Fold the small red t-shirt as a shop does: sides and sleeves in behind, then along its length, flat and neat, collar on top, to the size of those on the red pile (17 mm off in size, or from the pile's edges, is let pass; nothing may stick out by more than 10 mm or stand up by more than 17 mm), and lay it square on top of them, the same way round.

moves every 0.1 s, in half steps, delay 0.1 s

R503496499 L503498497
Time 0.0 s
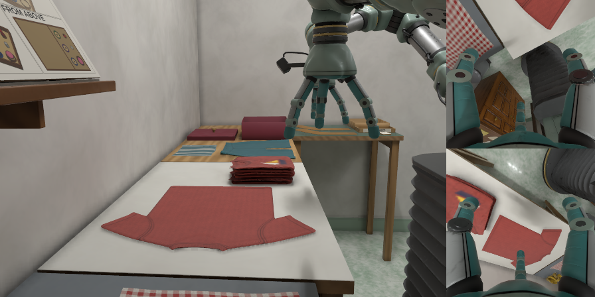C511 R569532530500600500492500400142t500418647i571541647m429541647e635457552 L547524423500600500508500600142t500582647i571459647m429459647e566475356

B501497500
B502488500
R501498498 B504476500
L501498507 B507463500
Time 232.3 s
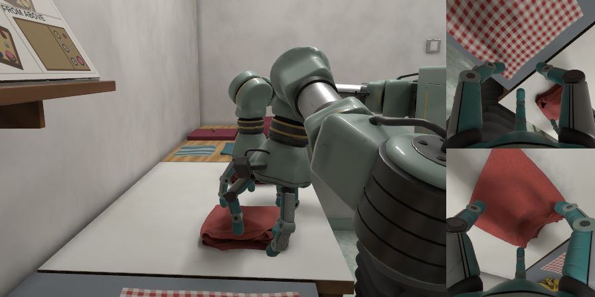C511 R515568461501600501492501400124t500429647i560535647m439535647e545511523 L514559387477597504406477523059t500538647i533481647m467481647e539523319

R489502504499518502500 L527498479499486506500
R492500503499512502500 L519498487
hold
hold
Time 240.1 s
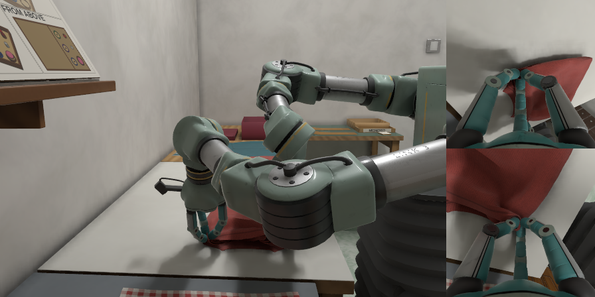C511 R530582439503594534598504481001t500490648i507503648m494505649e536504485 L489583445503594534466469589003t500509648i509495649m492495650e523538365

Lt500473483i466519473m532519472
hold
hold
hold
hold
hold
hold
hold
Rm531480472
Rt500527483
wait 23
R503490503 L504488502
R504482506498498499500e501498512 L505480504500502500500
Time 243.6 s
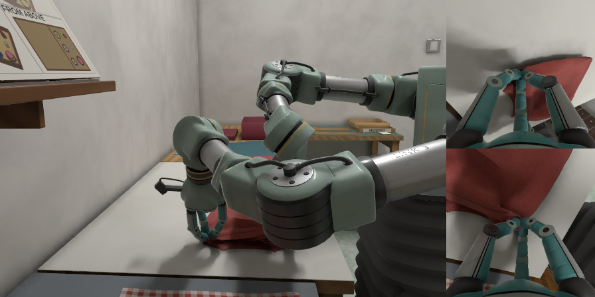C511 R530582439503594534598504481000t500491648i507504648m497507648e536504485 L489583445503594534466469589000t500508648i507496648m492496649e523538365

R505472509 L507470510
R505466513 L507464514
R505462518 L506460520
R507460523 L507458523
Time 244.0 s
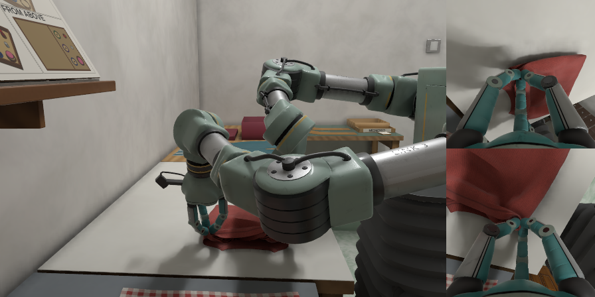C511 R530578441503594534598504482000t500491648i507504648m497507648e536501488 L490579447503594534467469589000t500508648i507496648m492496649e522535367

R508460526 L507458527
R507460529 L508458530
R508464532 L507462534
R507468534 L509466535
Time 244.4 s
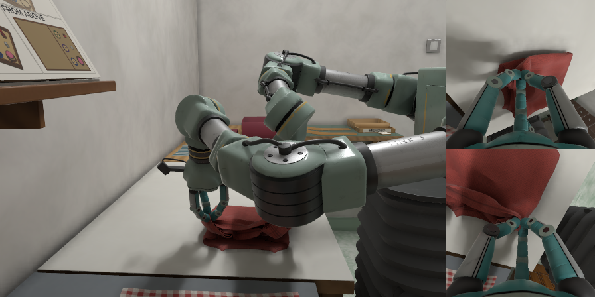C511 R531573444503594534598504482000t500491648i507504648m497507648e537498491 L491573451503594534467469589000t500508648i507496648m492496649e521532369

R508474532 L508472532
R506478527 L507476529
R505486518 L504484519
R504490511
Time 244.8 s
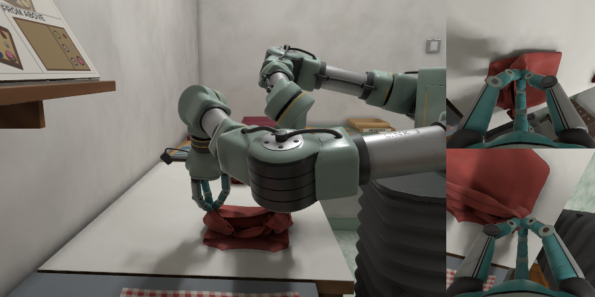C511 R532569449503594534598503482000t500491648i507504648m497507648e538495495 L491569455503594534467469589000t500508648i507496648m492496649e520529374

hold
hold
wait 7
R502490505 L504490506
R503482512 L505482513
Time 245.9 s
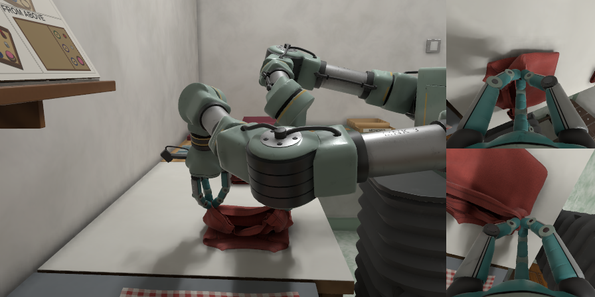C511 R532569450503594534598503482000t500491648i507504648m497507648e539494497 L491569456503594534467469589000t500508648i507496648m492496649e520529375

R505472522 L507472523e501494527
R507466529 L507466527e500486529
R507462534 L508460532503498499500e499484537
R508458536500498500500 L508458536
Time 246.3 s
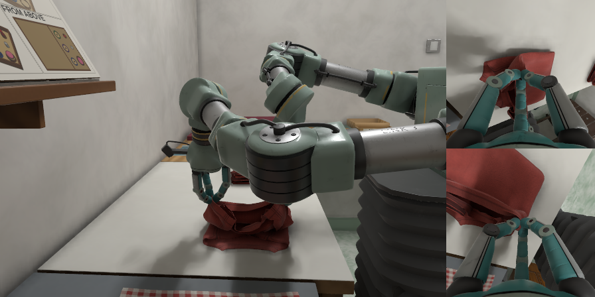C511 R532566452503594534598504482000t500491648i507504648m497507648e540491499 L492566459503594534467469589000t500508648i507496648m492496649e520527378

R509454539 L508452541
R512450542501498498500 L511450544500498500500
R512448547 L512448547
R512448551 L513446550
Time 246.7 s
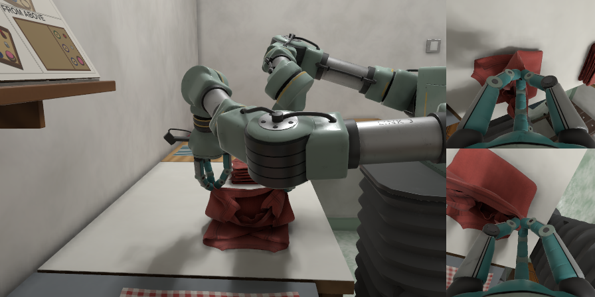C511 R533560458502594534598503483000t500491648i507504648m497507648e543486505 L493559465503594535466468588000t500508648i507496648m492496649e520523383

R511448553 L512446551
R511448555 L513446554500498500500
R512448556500498500500 L513448554
R513448554 L513448554
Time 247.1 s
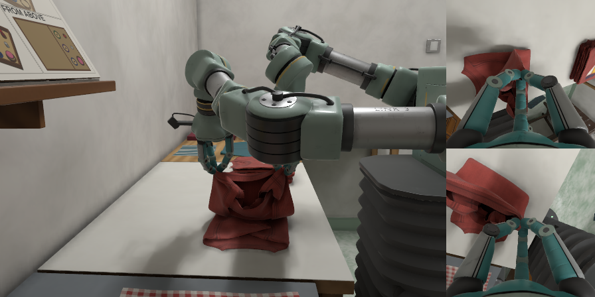C511 R535551467503594534599503483000t500491648i507504648m497507648e549479515 L494551474503594534465469588000t500508648i507496648m492496649e522515394

R513452554 L513452554
R512454551 L514452552498498499500
R510456551500498500500 L513456550
R512460547 L512458547
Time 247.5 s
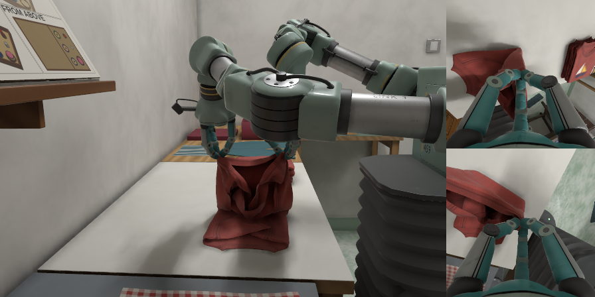C511 R536544476503594533599503484000t500491648i507504648m497507648e556474523 L496544482503594534464469588000t500508648i507496648m492496649e524508403

R511464544 L512462542
R511468540 L511466540
R509472535498500499500 L510472533
R507476527 L507476527499498502500
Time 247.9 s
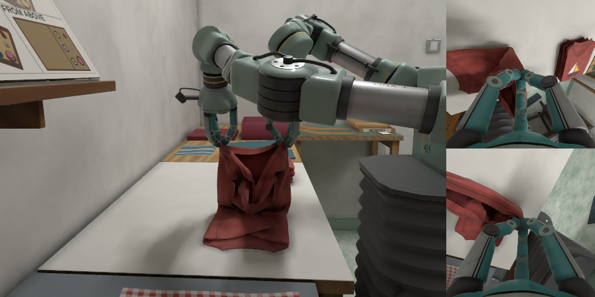C511 R538539483502594533599503485000t500491648i507504648m497507648e561471528 L497538489503594533464470588000t500508648i507496648m492496649e528503411

R507482518 L506482516
hold
L504494502500500500500
R501496498
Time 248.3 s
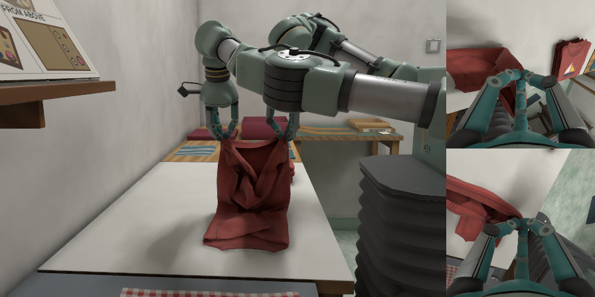C511 R539536486503595532599502485000t500491648i507504648m497507648e564470531 L498536492503594533463470588000t500508648i507496648m492496649e530501414

hold
hold
hold
hold
R502498496 L503496493
